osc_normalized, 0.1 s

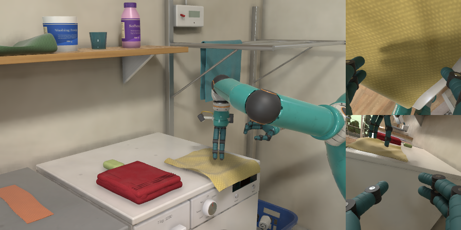R 468 85 881, 20 97 -10, 93 -16 33, 45, tips 0 -32 145, 12 30 146, -12 30 146. L 404 387 897, 0 0 -100, 52 -85 0, 116, tips 0 67 145, 12 -66 147, -12 -66 147. Camera -362 1394 1317, 69 -69 -23, -71 -71 0

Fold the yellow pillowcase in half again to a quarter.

[0.000, 0.000, 0.000, 0.000, 0.000, 0.000, 0.28, 0.000, 0.000, 0.000, 0.000, 0.000, 0.000, 0.000, 0.000, 0.000, 0.030, -0.032, 0.003, 0.001, 0.001, 0.104, -0.84, 0.000, 0.000, 0.000, 0.000, 0.000, 0.000, 0.000, 0.000, 0.000]
